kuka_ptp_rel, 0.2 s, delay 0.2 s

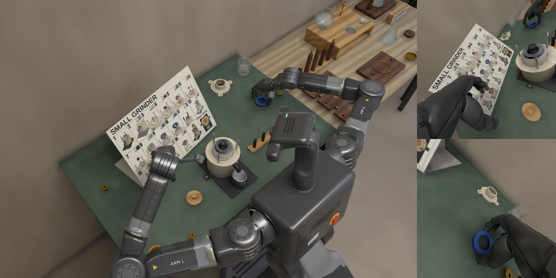R joints 83 75 -78 108 -113 54 -150, 526 -359 815, 0 0 -100, 99 15 0, 52, tips 15 12 124, 24 79 126, 6 79 126, -10 40 59, -21 40 54. L joints 90 65 -45 128 90 -89 31, 409 221 1002, 0 0 -100, -86 50 0, 68, tips 15 -5 124, 24 -88 125, 6 -88 125, -10 -40 66, -21 -39 60. Torso joints 180. Base. Camera -160 529 2078, 44 -37 -82, -65 -76 -1

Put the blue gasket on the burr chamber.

R: PTP_REL {A1 1.83, A2 -1.34, A3 1.55, A4 5.04, A5 -0.07, A6 4.50, A7 3.21}
R: GRIP(36.9)
R: SET_ring({ring_x -1.0, ring_y 0.7, ring_z -0.3})
L: GRIP(68.1)
